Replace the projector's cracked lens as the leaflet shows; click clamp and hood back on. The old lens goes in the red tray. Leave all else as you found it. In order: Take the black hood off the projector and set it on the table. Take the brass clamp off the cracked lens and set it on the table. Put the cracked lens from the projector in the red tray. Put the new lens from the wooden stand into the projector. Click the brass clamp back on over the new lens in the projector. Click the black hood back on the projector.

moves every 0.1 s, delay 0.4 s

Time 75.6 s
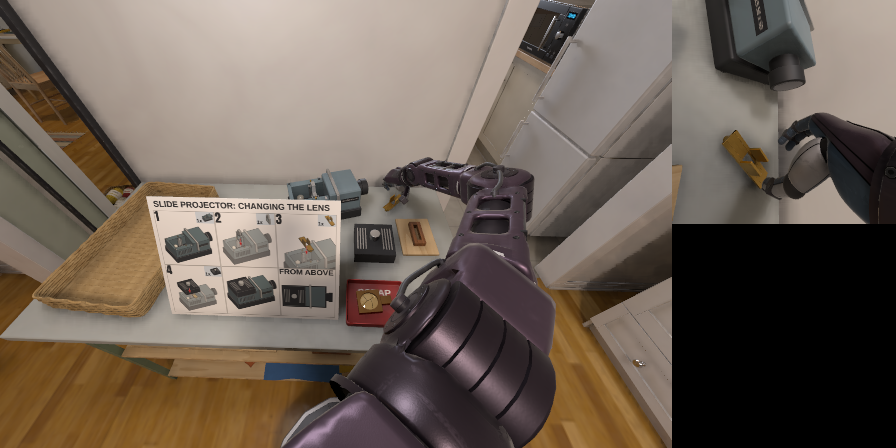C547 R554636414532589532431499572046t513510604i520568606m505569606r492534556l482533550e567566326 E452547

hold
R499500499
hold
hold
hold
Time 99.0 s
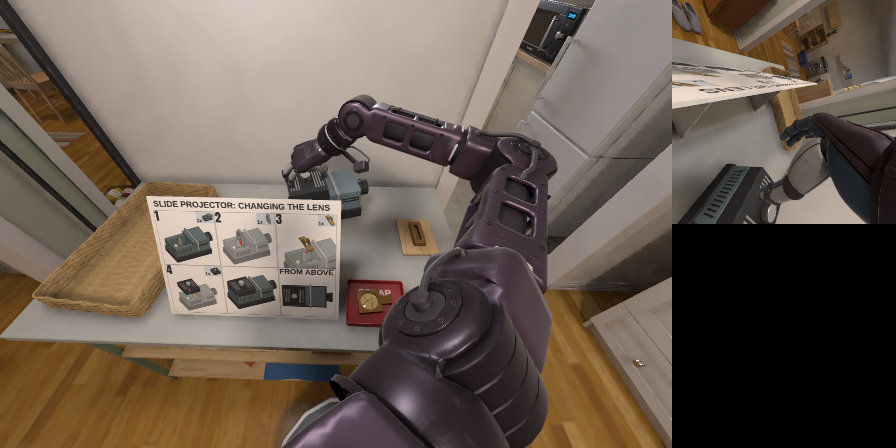C547 R484588370488591539403498475062t513502604i520577606m505576606r491534555l482533550e567554328 E452547

hold
hold
hold
hold
hold
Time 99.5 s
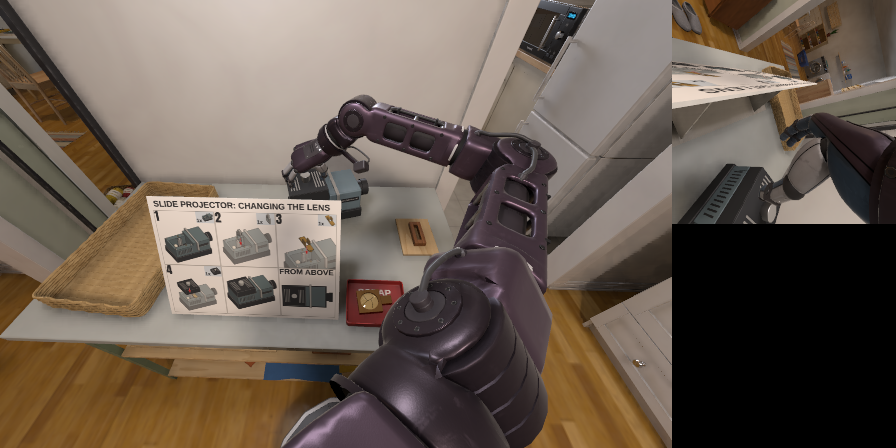C547 R484588370488591539403498475062t513502604i520577606m505576606r491534555l482533550e567554328 E452547

done
